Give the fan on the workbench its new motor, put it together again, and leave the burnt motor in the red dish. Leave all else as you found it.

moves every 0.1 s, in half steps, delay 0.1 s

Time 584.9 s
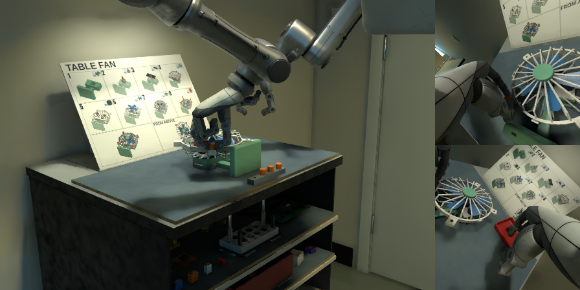C514 R527558561499600500402499522022t515524622i517578623m507547580r489544571e619452556 L498567508499600500600501503003t517463622i520437624m507451568r489454561e469474454

Lt500501500i500499500
L500498497i500498500
L500480497t499505500i499494500m500500501r500501501
L502462497t498509500i498491499m500501505r500502505
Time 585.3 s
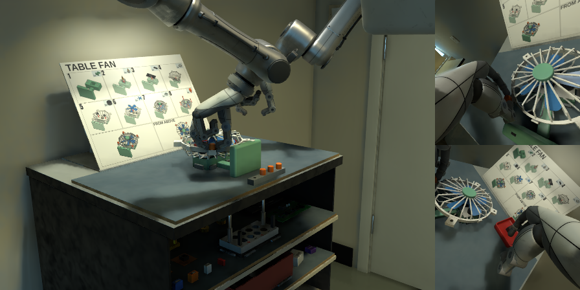C514 R527558561499600500402499522022t515524622i517578623m507547580r489544571e619452556 L498567507500600500600500503006t517465622i519435624m507451568r489454561e469474454

L509448495501504498500t499507500m500500506r500503507
L524446488498510499500t499503500i499496500m500500506r500502507
L556458477498514499500m500500506r500501505e509476515
L586476468500518500500m500501505e524492524
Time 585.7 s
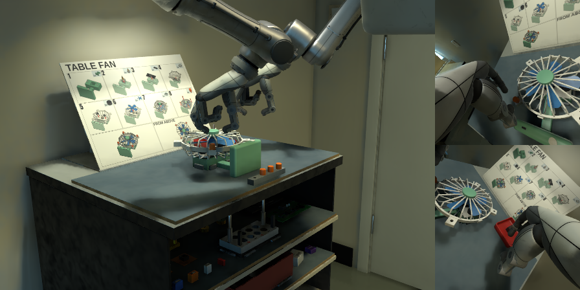C514 R526558561499600500402499522022t515524622i517578623m507547580r489544571e619452556 L502557506500600500600500499017t516472622i518427623m507451575r489457569e467469454

L602490463500522500500m500501504e538508532
L605506462500522500500m500501502r500500501e547522534
L579536470498520499500e542534525
L546564480498516499500
